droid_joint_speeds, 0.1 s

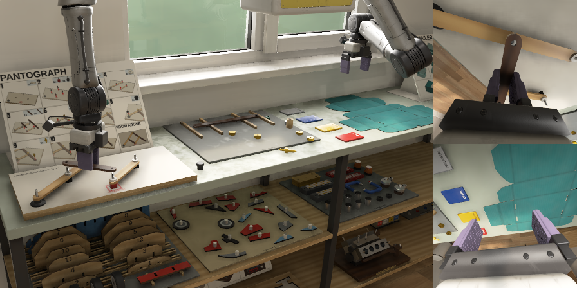R joints -36 17 35 133 34 -106 -12, 165 -447 189, 0 0 -100, 0 -100 0, 94. L joints -19 91 -80 91 -78 -11 35, 0 653 82, 5 5 -100, 73 -69 0, 21. Torso joints 501. Base. Camera -1130 929 600, 80 -47 -38, -50 -87 2

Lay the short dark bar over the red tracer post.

[0.00, 0.00, 0.00, 0.00, 0.00, 0.00, 0.00, 0.00, 0.01, -0.06, 0.01, -0.05, 0.05, 0.02, 0.03, 1.00, 0.000, 0.000, 0.000, 0.00]
